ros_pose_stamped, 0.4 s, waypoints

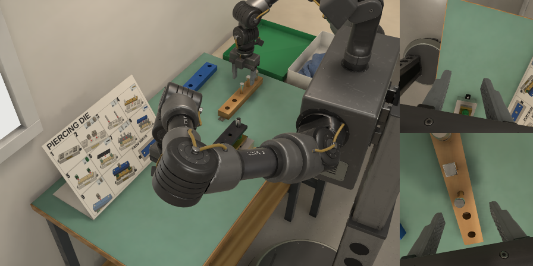R 481 -349 965, -1 0 -100, -99 13 1, 68. L 390 370 1156, 0 0 -100, 99 -13 0, 45. Base. Camera -41 1043 2119, 33 -63 -70, -89 -45 -2
right_pose: {position: {x: 0.4814, y: -0.3494, z: 0.9653}, orientation: {x: 0.659, y: -0.752, z: -0.004, w: 0.002}}
right_gripper: {position: 0.0678}
left_pose: {position: {x: 0.3895, y: 0.3696, z: 1.1563}, orientation: {x: 0.752, y: 0.659, z: 0.001, w: 0.001}}
left_gripper: {position: 0.0455}
base: {forward: 0.0000, left: 0.0000, turn_left: 0.000}

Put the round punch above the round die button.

right_pose: {position: {x: 0.4894, y: -0.3599, z: 0.9327}, orientation: {x: 0.659, y: -0.752, z: 0.000, w: 0.000}}
left_pose: {position: {x: 0.3893, y: 0.3698, z: 1.1564}, orientation: {x: 0.752, y: 0.659, z: 0.001, w: 0.001}}
